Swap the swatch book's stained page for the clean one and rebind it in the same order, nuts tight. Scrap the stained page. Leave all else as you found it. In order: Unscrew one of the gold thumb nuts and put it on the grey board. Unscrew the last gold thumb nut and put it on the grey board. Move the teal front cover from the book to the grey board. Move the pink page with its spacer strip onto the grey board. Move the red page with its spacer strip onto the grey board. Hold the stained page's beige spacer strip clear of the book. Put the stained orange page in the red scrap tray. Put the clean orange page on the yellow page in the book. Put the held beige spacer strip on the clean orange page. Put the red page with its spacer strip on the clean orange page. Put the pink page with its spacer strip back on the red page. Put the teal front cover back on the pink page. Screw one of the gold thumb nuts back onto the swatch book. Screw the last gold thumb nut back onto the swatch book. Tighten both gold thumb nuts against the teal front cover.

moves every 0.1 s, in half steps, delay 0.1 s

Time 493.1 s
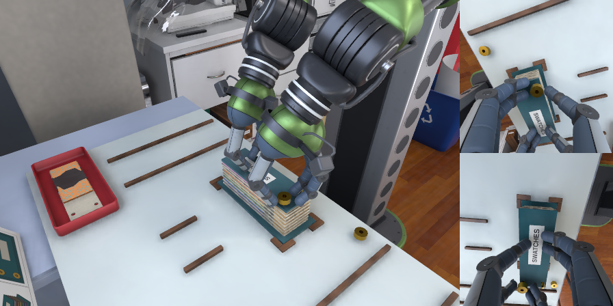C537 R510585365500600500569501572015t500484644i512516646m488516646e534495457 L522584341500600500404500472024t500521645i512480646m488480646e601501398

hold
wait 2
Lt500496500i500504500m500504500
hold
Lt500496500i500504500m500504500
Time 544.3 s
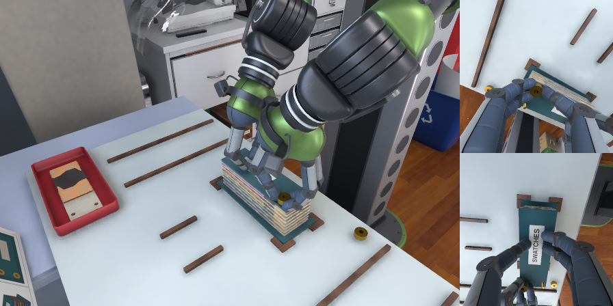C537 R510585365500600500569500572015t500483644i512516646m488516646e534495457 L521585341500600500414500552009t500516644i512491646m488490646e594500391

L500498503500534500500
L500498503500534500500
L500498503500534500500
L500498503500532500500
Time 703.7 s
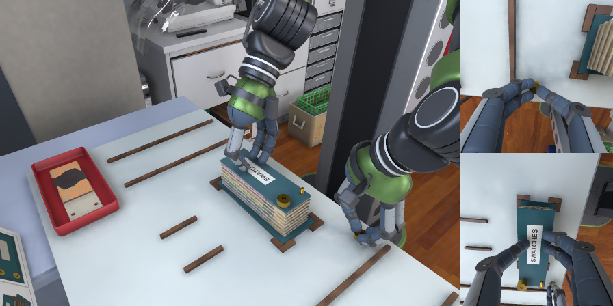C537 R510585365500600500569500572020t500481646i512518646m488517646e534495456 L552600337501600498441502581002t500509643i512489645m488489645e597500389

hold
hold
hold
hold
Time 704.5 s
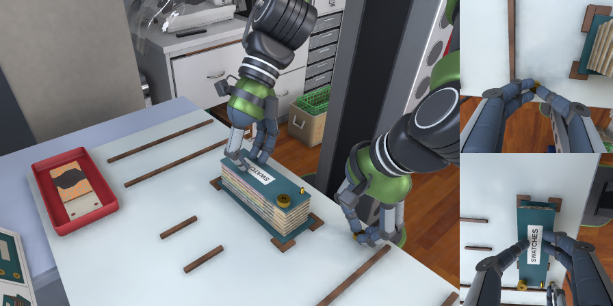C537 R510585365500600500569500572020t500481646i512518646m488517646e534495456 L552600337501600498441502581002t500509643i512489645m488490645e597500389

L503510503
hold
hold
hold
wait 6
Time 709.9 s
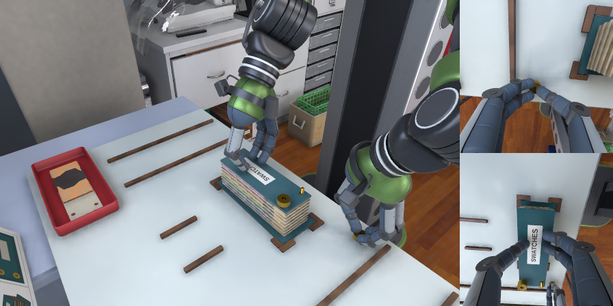C537 R510585365500600500569500572020t500481646i512518647m488517646e534495456 L552600337501600498441502581002t500509643i512489645m488490645e597500389

R500494500 L503504503
R500494500
hold
hold
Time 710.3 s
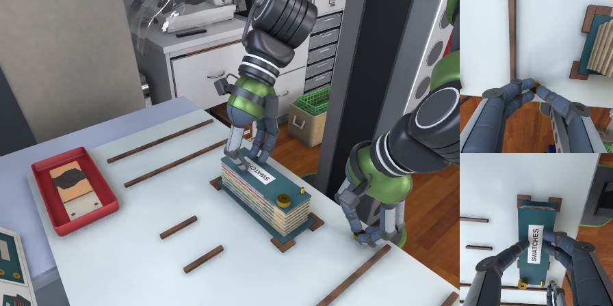C537 R510584365500600500569500572020t500481646i512518647m488517646e534495457 L552600337501600499441502581002t500508643i512489645m488490645e597500390

hold
hold
hold
Lt500502501i500499500m500499500
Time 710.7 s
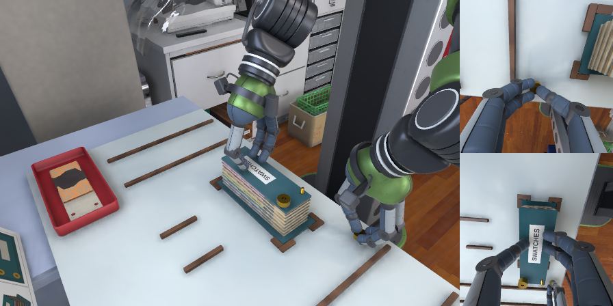C537 R510584365500600500569500572020t500481646i512518647m488517646e534495457 L553600337501600499441502581001t500509643i512489645m488491645e597500390

hold
L500502503m500499501
hold
hold
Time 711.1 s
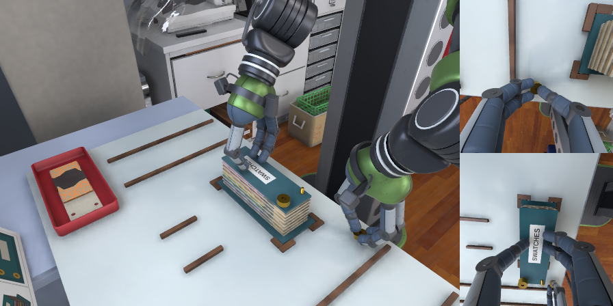C537 R510584365500600500569500572020t500481646i512518647m488517646e534495457 L553600337501600499441502581004t500510644i512488645m488490645e597500390

hold
hold
hold
hold
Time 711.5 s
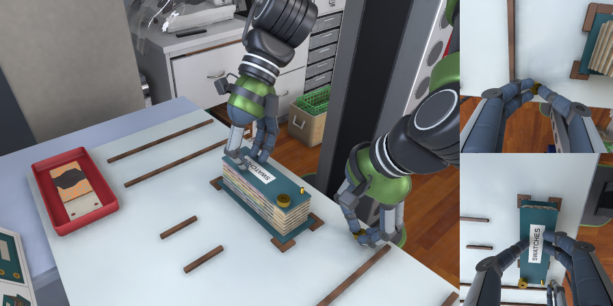C537 R510584365500600500569500572020t500481646i512518647m488517646e534495457 L552600337501600499441502581005t500511644i512488645m488489646e597500390

Lt500499500
hold
hold
Li500501500
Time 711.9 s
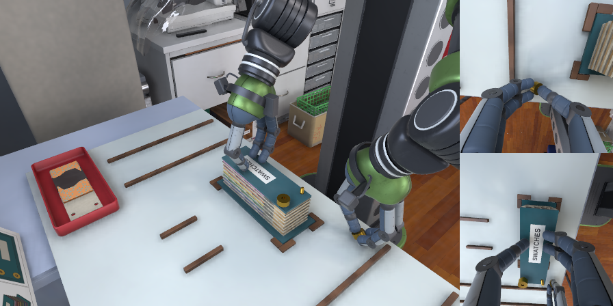C537 R510584365500600500569500572020t500481646i512518647m488517646e534495457 L552600337501600498441502581005t500510644i512488645m488489646e597500390

Lt500499500m500501499
hold
Lt500499500i500501500m500502499
Lm500501500
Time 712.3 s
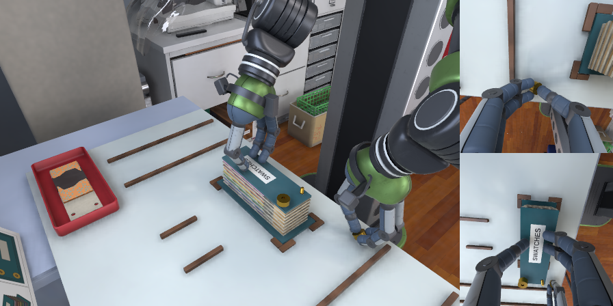C537 R510584365500600500569500572020t500481646i512518647m488517646e534495457 L552600337501600499441502581003t500510644i512488645m488490646e597500390

Lt500503501i500498501m500498501
Lt500499500i500501500m500501500
hold
Lt500502500i500498500m500497500
Lt500511501i500492501m500490501
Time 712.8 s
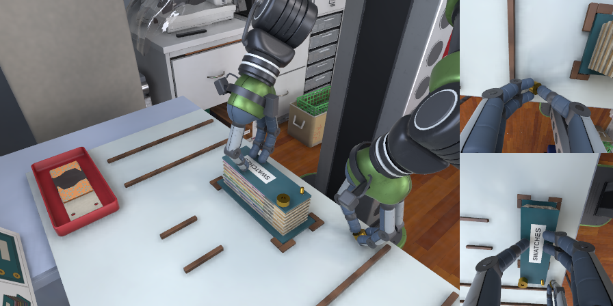C537 R510584365500600500569500572020t500481646i512518647m488517646e534495457 L553600337501600499441502581003t500510644i512488646m488490646e597500390

Lt500514501i500489501m500487501
Lt500511501
hold
hold
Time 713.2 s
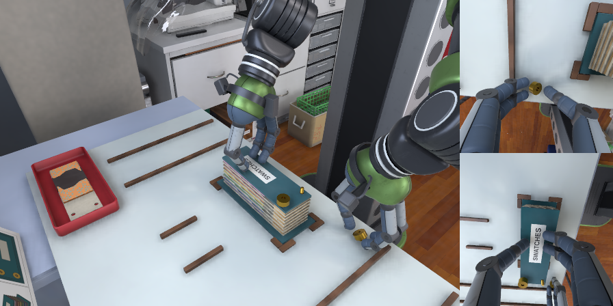C537 R510584365500600500569500572020t500481646i512518647m488517646e534495457 L553601337501600499441502581025t500522645i512479647m488479647e597500390

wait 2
L501496501
L501494501
L500492503
hold
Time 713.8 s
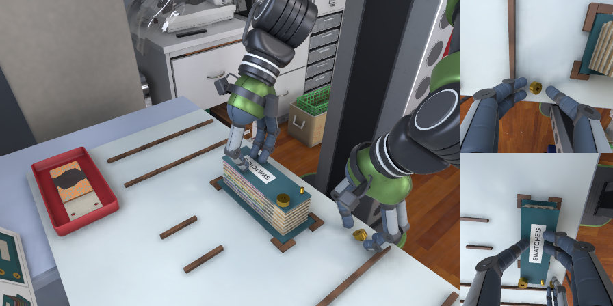C537 R510584365500600500569500572020t500481646i512518647m488517646e534495457 L553600337501600499441502581029t500524645i512477647m488477647e597500390

L500496503
hold
hold
hold
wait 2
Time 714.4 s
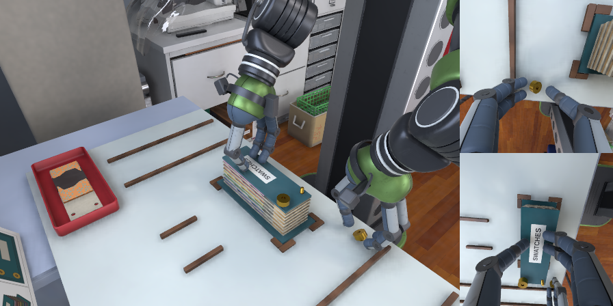C537 R510584365500600500569500572020t500481646i512518647m488517646e534495457 L553600337501600499441502581029t500524645i512477647m488477647e598500390

hold
hold
hold
hold
hold
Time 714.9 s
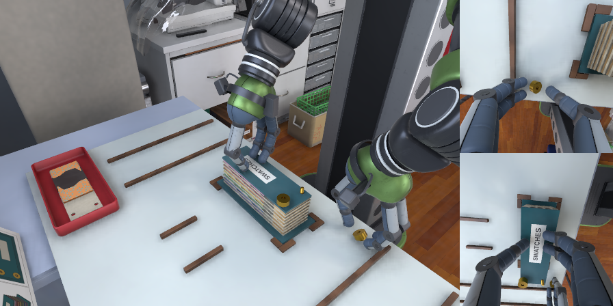C537 R510584365500600500569500572020t500481646i512518647m488517646e534495457 L553600337501600499441502581029t500524645i512477647m488477647e598500390

hold
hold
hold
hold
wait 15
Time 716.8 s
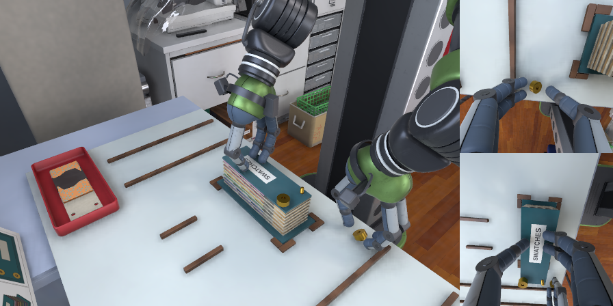C537 R510584365500600500569500572020t500481646i512518647m488517646e534495457 L553600337501600499441502581029t500524645i512477647m488477647e598500390

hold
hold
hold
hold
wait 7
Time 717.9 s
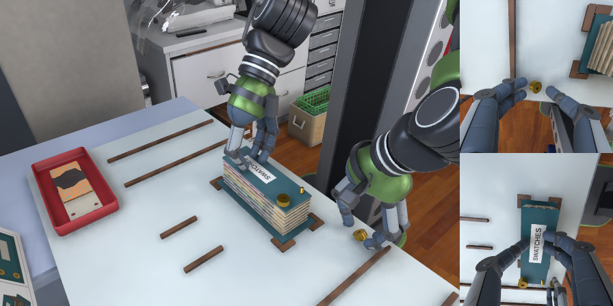C537 R510584365500600500569500572020t500481646i512518647m488517646e534495457 L553600337501600499441502581029t500524645i512477647m488477647e598500390

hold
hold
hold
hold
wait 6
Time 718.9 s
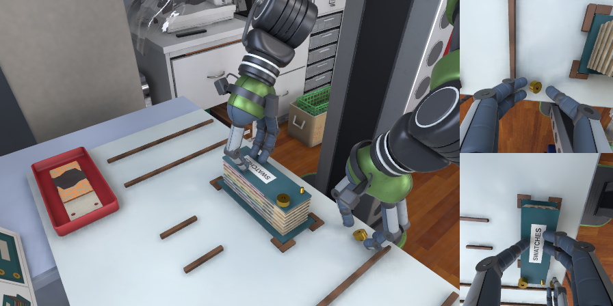C537 R510584365500600500569500572020t500481646i512518647m488517646e534495457 L553600337501600499441502581029t500524645i512477647m488477647e598500390

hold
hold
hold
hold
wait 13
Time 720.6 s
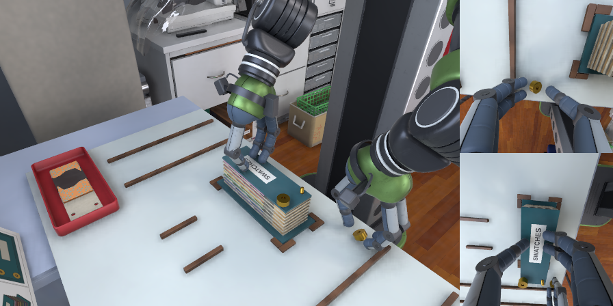C537 R510584365500600500569500572020t500481646i512518647m488517646e534495457 L553600337501600499441502581029t500524645i512477647m488477647e598500390

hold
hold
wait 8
L500500503
L500502503
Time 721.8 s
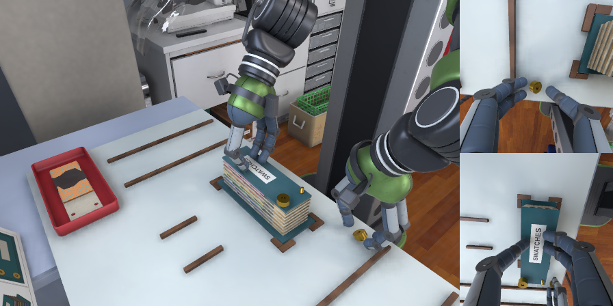C537 R510584365500600500569500572020t500481646i512518647m488517646e534495457 L553600337501600499441502581029t500524645i512477647m488477647e598500390

L500504503
L501506501
L501506501
L501506501
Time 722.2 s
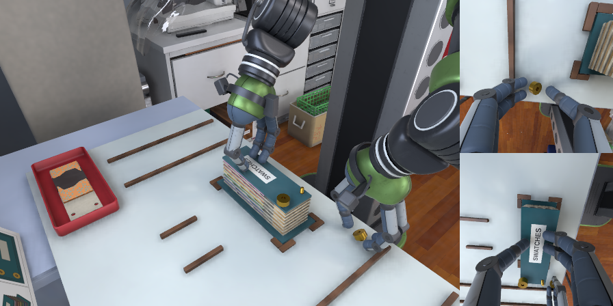C537 R510584365500600500569500572020t500481646i512518647m488517646e534495457 L553601337501600499441502581029t500524645i512477647m488477647e597500390

L500506503
L500504503
L500498503
hold
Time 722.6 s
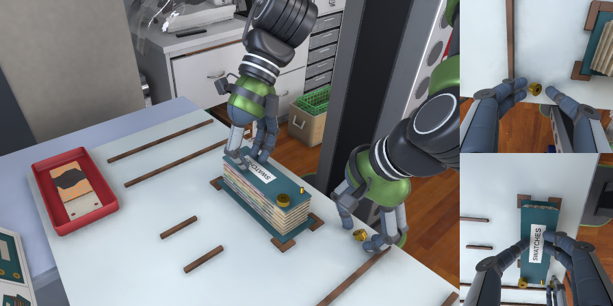C537 R510584365500600500569500572020t500481646i512518647m488517646e534495457 L553601337501600499441501581029t500523645i512477647m488477647e597500389

hold
hold
hold
hold
Lt500501501
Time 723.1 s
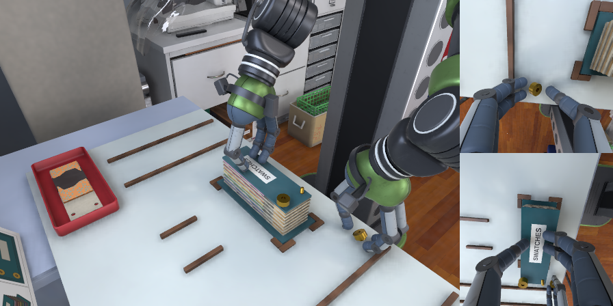C537 R510584365500600500569500572020t500481646i512518647m488517646e534495457 L553601337501600499441502581029t500524645i512477647m488477647e597500389

Lt500501500
hold
hold
hold
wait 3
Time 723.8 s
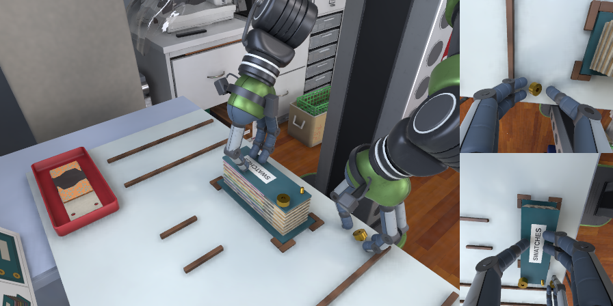C537 R510584365500600500569500572020t500481646i512518647m488517646e534495457 L553601337501600499441502581030t500524645i512477647m488477647e597500389

hold
hold
hold
hold
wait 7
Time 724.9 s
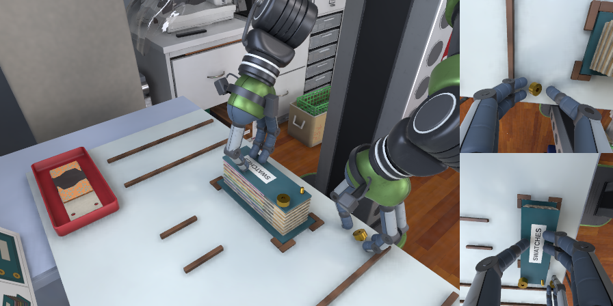C537 R510584365500600500569500572020t500481646i512518647m488517646e534495457 L553601337501600499441502581030t500524645i512477647m488477647e597500389

hold
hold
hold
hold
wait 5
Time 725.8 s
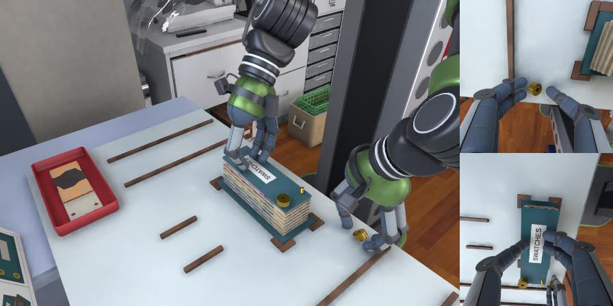C537 R510584365500600500569500572020t500481646i512518647m488517646e534495457 L553601337501600499441502581030t500524645i512477647m488477647e597500389

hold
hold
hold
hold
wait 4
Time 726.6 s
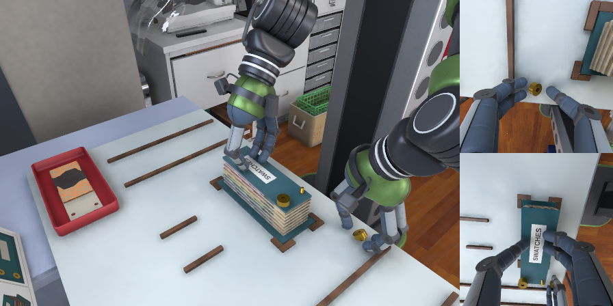C537 R510584365500600500569500572020t500481646i512518647m488517646e534495457 L553601337501600499441502581030t500524645i512477647m488477647e597500389

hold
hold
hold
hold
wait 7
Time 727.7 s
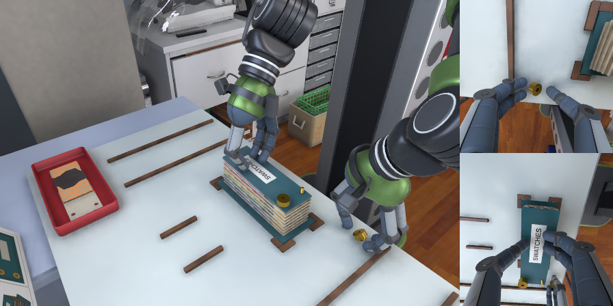C537 R510584365500600500569500572020t500481646i512518647m488517646e534495457 L553601337501600499441502581030t500524645i512477647m488477647e597500389

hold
L500496500
L501496499
L501496496
L504498496
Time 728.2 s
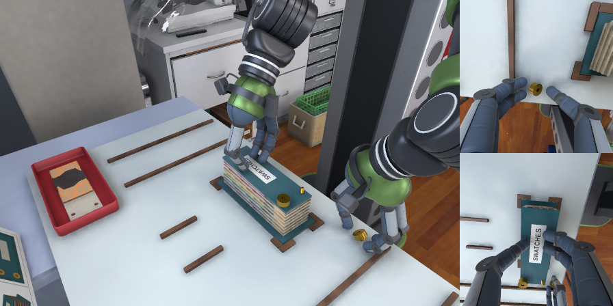C537 R510584365500600500569500572020t500481646i512518647m488517646e534495457 L553601337501600499441502581030t500524645i512477647m488477647e597500389

L504498493
L506498494
L504498493
hold
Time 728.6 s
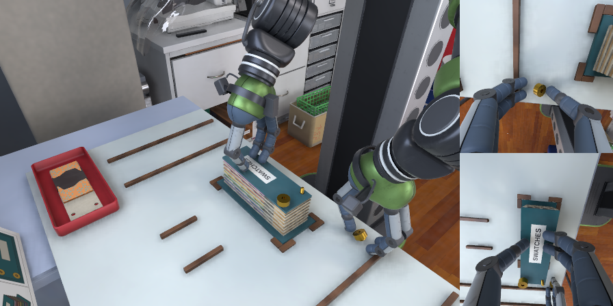C537 R510584365500600500569500572020t500481646i512518647m488517646e534495457 L553601335501600499441502581030t500524645i512478647m488478647e597500388

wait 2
Li500498500m500498500
Li500497500
Li500497501m500497501
Li500496501
Lm500496501
L503500500i500496501m500496501
hold
Li500496501m500495501
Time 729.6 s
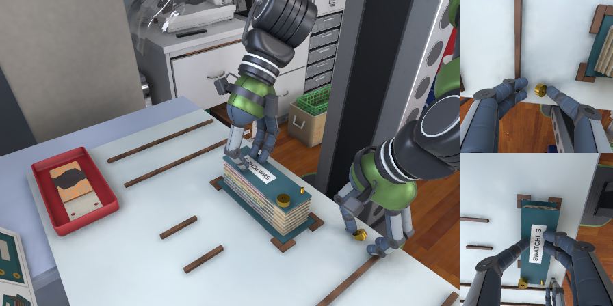C537 R510584365500600500569500572020t500481646i512518647m488517646e534495457 L553601335501600499441502581029t500524645i512479646m488479646e597500388

Li500495501
hold
hold
Li500494502m500494502
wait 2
Lm500493501
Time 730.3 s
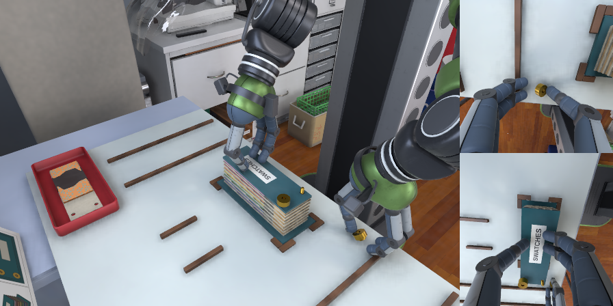C537 R510584365500600500569500572020t500481646i512518647m488517646e534495457 L553601335501600499441502581029t500524645i512478646m488478647e597500388

Li500493501
hold
hold
Li500493502m500493502
hold
Li500492502m500492502
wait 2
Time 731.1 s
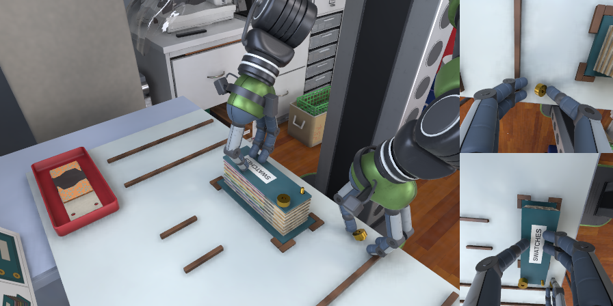C537 R510584365500600500569500572020t500481646i512518647m488517646e534495457 L553601335501600499441502581029t500524645i512478647m488478647e597500388

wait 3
Li500492501m500491501
Li500491501
hold
Lm500491502
hold
Lt500496500i500500501m500500501
L503498497t500495499i500502500m500502500
L503494497t500483494i500513496m500513496
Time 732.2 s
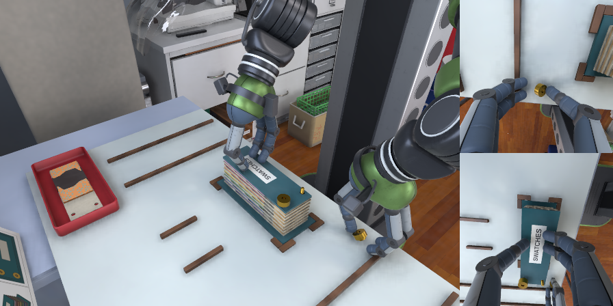C537 R510584365500600500569500572020t500481646i512518647m488517646e534495457 L553601335501600499441502581027t500523645i512478646m488478646e597500388

L501494501t500476489i500519493m500519493
L500494503i500518494m500518494
Lt500511505i500493503m500493503
L500496503t500515507i500490505m500489505
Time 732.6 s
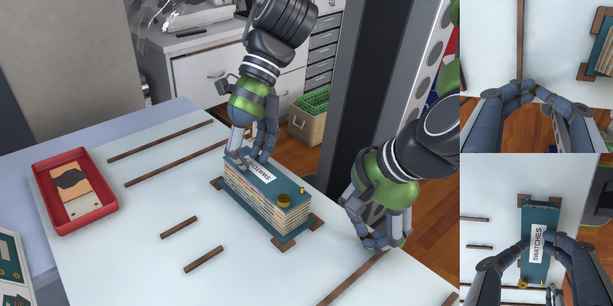C537 R510584365500600500569500572020t500481646i512518647m488517646e534495457 L554600334501600499441502581000t500508640i512490643m488491643e597500388

Lt500517507i500488504m500486505
Lt500506502i500495501m500495501
Lt500500499i500499500
Lm500502499
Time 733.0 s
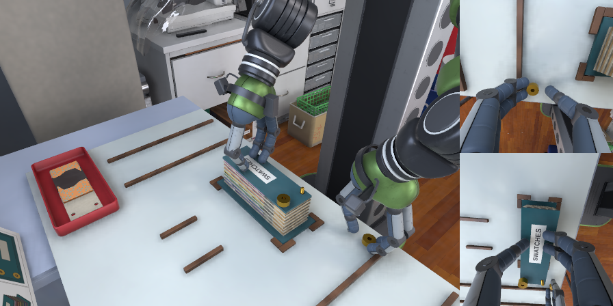C537 R510584365500600500569500572020t500481646i512518647m488517646e534495457 L554600334501600499441502581026t500522646i512480647m488479647e597500388

Lt500498500i500501500
hold
hold
hold
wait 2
